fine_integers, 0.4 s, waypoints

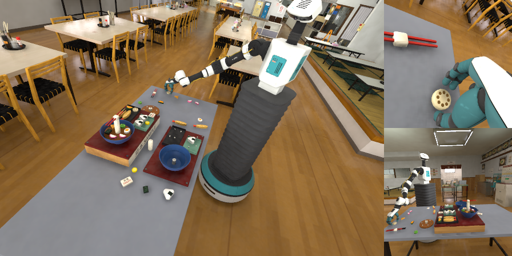R 243 -738 783, 0 0 -100, 3 -100 0, 45, tips 15 17 124, 24 76 125, 7 77 125, -10 41 66, -21 39 60. Base. Camera 1221 339 1602, -62 -46 -64, -70 70 17
24325,-73819,78257,-31379,-403,-9,4473,1473,1691,12410,2367,7645,12535,651,7683,12517,-997,4058,6627,-2082,3914,5961,0,0,0

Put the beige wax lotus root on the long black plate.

24376,-73870,77382,-31430,-418,55,4503,1455,1670,12410,2363,7653,12582,649,7713,12514,-1016,4001,6551,-2067,3917,5931,-2,-1,0
